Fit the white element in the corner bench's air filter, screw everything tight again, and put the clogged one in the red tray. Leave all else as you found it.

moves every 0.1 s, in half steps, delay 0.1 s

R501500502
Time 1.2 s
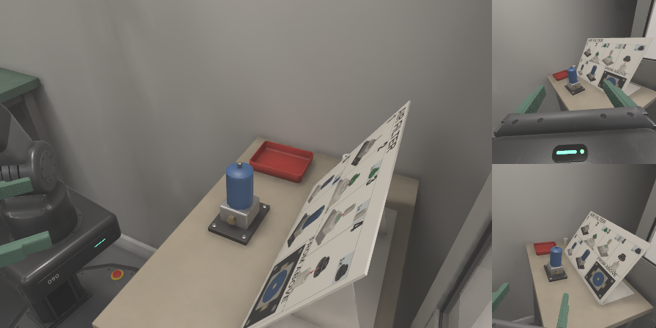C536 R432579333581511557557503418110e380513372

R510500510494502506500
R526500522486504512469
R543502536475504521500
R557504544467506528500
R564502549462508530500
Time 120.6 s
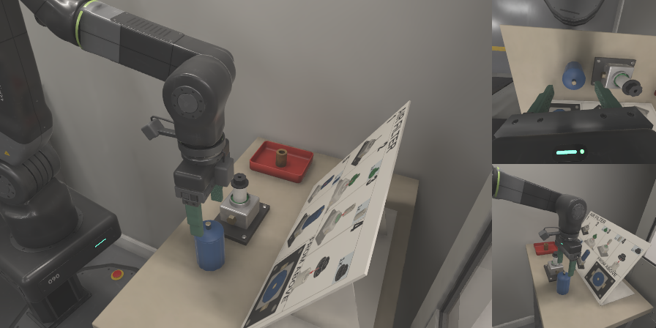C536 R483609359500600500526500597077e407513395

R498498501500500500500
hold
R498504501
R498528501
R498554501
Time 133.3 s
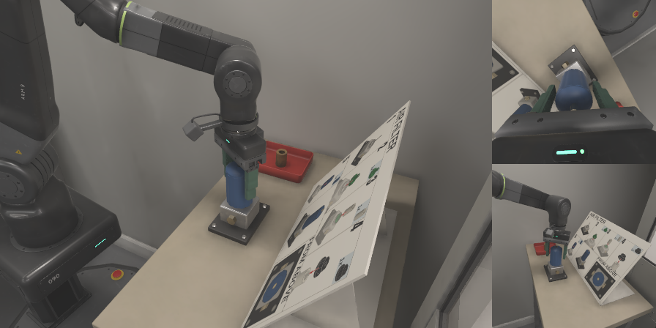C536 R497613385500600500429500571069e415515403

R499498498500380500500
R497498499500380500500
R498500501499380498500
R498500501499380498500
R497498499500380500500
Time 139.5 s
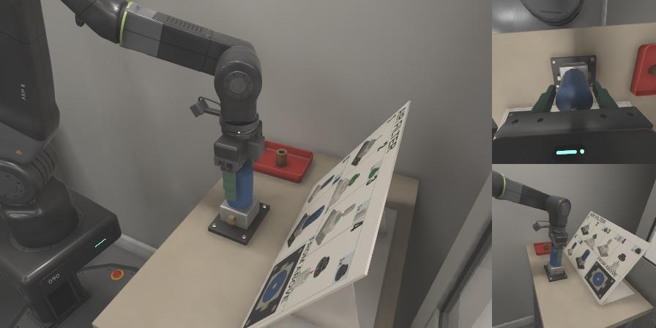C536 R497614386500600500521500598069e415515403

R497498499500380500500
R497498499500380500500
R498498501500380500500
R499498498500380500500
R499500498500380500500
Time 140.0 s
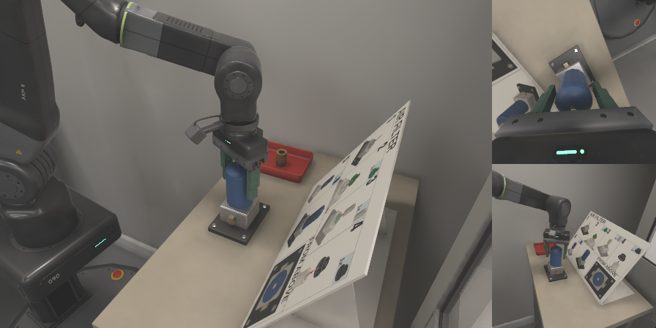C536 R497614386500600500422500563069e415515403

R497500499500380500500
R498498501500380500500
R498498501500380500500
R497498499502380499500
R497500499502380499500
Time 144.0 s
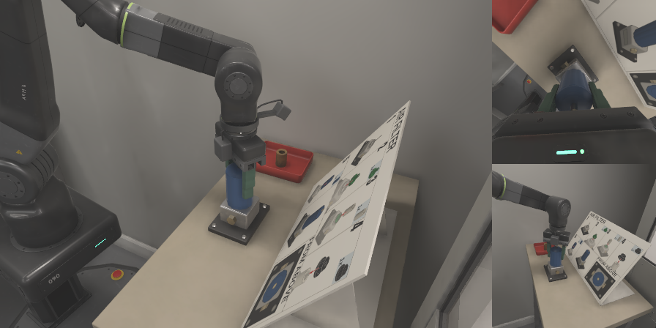C536 R497614386500600500533500406053e415515403

R497498499500524500500
hold
hold
R497498499500500500516
hold
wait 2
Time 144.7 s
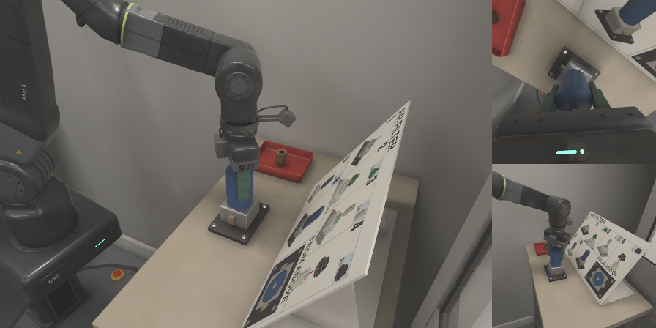C536 R497614386500600500523500403056e415515403

hold
hold
R497500499500490500500
R497500499500448500500
R498498501500408500500
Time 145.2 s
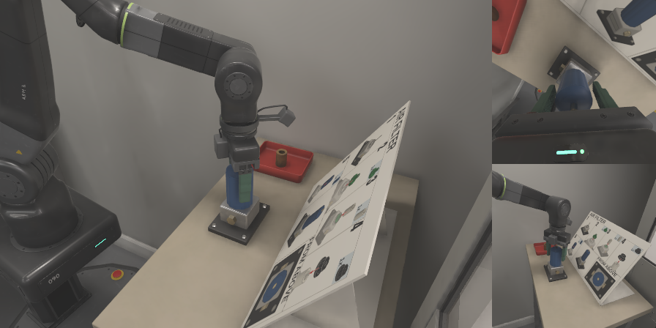C536 R497614385500600500538500407069e415515403

R498498501500390500500
R497498499500388500500
R497498499500386500500
R499498498500386500500
R499500498500386500500
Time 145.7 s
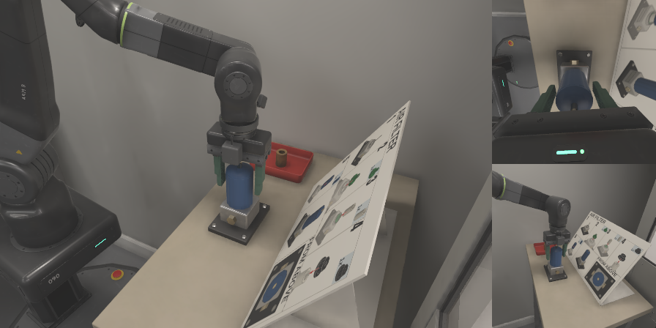C536 R497614385500600499599500485069e415515403

R497500499500386500500
R498498501500388500500
R498498501500398500460
R497498499501438502460
R497500499500478500460
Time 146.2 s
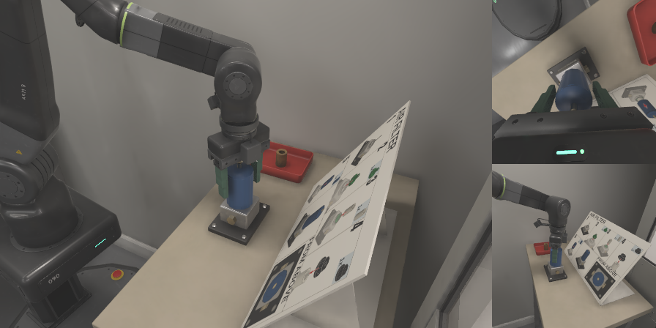C536 R497614385500600500574500567062e415515403

R497500499500496500460
R497500499500500500490
R497500499500502500490
R497500499500512500490
R497500499500552500500
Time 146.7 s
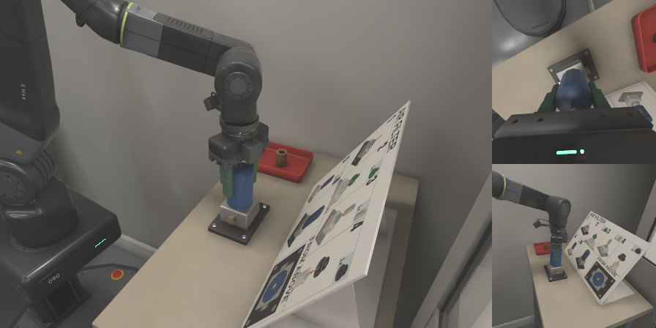C536 R497614385500600500578500563053e415515403

R497500499500594500500
R497500499500614500500
R497500499500616500500
R497500499500616500500
R497500499500612500500
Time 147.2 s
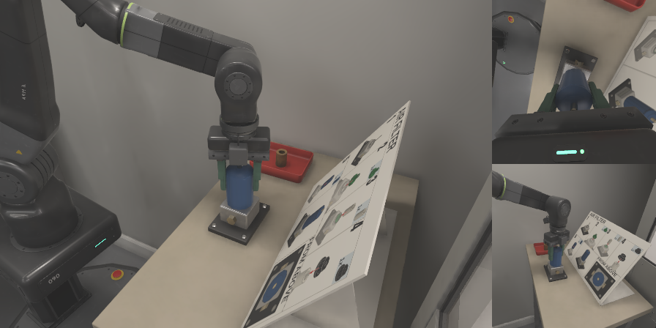C536 R497614385500600500597500475053e415515403

R497500499500592500500
R497500499500572500500
R497500499500564500500
R497500499500558500500
R497500499500536500500
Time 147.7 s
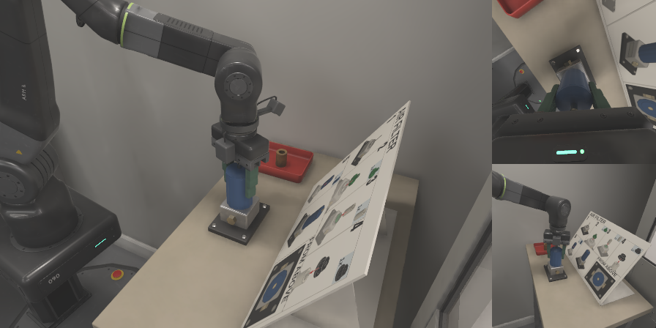C536 R497614385500600500559500419054e415515403

R497498499500518500500
hold
hold
R500498500500504500523
hold
hold
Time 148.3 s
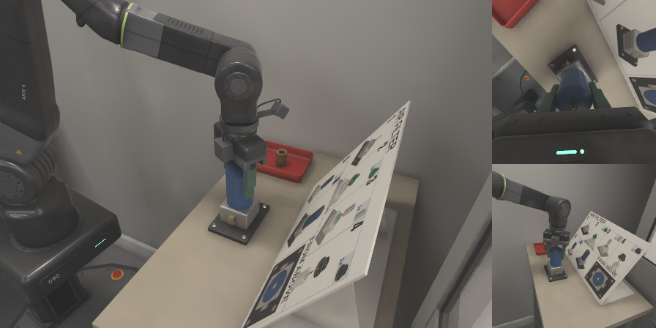C536 R497614385500600500556500417071e415515403

hold
R497500499
hold
hold
hold
R497476499
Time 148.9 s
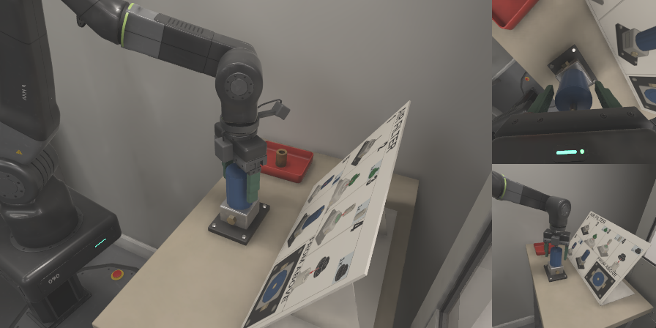C536 R497614385500600500555500416078e415515403

R497452499
R498428501
R496414500500494496515
R480408502497476486500
R459408505493460474500
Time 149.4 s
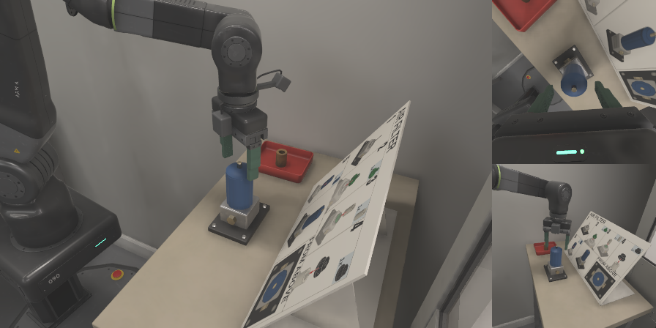C536 R494594386507600499564495423087e405512403

R434420509490450469500
R419436511488450470500
R421450510485454474500
R430460510485460477500
R448468509487470482500
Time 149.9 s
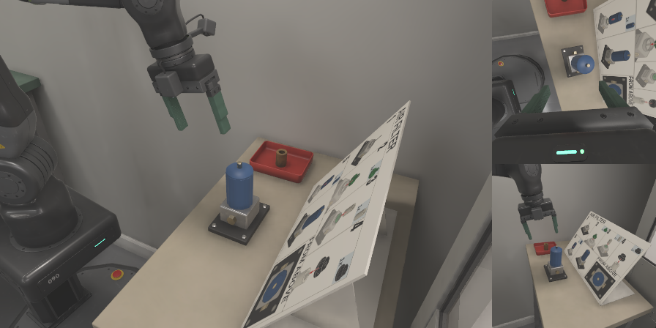C536 R475579389533594495585468457093e369508403

R463476504491480489500
R482488501497490495500
R496496500
R500500500500500500500
hold
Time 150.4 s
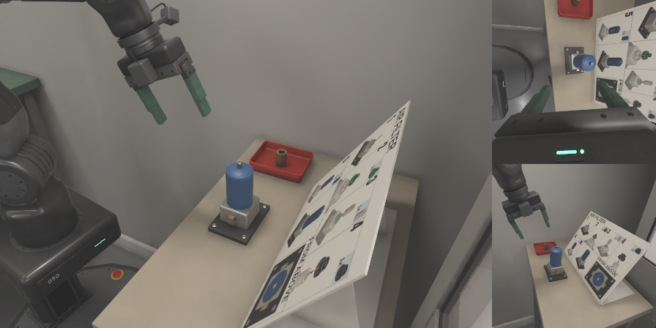C536 R472576389537593494586463464093e359509402

R500500500
hold
hold
hold
hold
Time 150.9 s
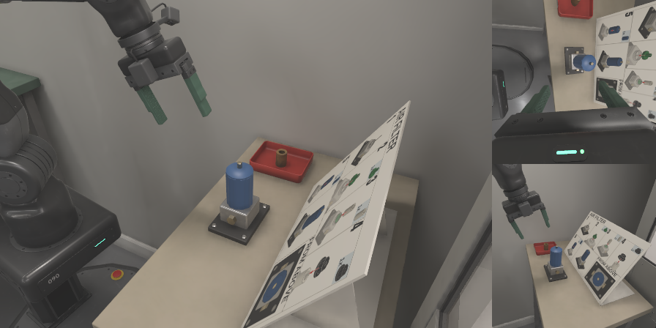C536 R472576389537593494586463464093e359509402

hold
hold
hold
hold
hold
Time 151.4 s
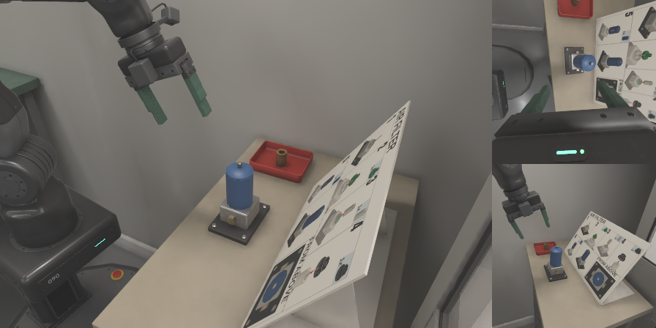C536 R472576389537593494586463464093e359509402

done
